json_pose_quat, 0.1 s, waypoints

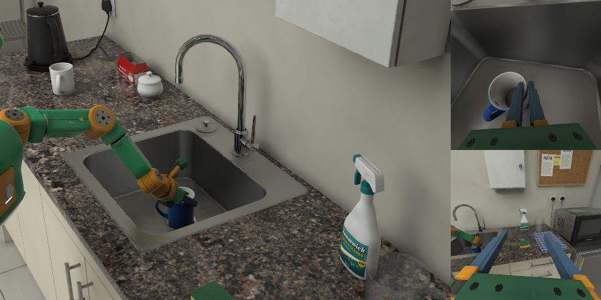R 245 -254 1245, 81 58 -7, 57 -81 -13, 80. L 391 508 817, 27 68 -68, 90 -43 -8, 9. Camera 811 -968 1859, -18 85 -49, 98 22 1
{"right": {"position": [0.245, -0.254, 1.245], "rotation": [0.251, -0.709, -0.179, -0.634], "gripper": 0.080}, "left": {"position": [0.391, 0.508, 0.817], "rotation": [0.241, -0.785, -0.474, -0.318], "gripper": 0.009}}

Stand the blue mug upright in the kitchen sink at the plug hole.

{"right": {"position": [0.246, -0.253, 1.245]}, "left": {"position": [0.392, 0.508, 0.816], "rotation": [0.233, -0.788, -0.475, -0.314], "gripper": 0.044}}
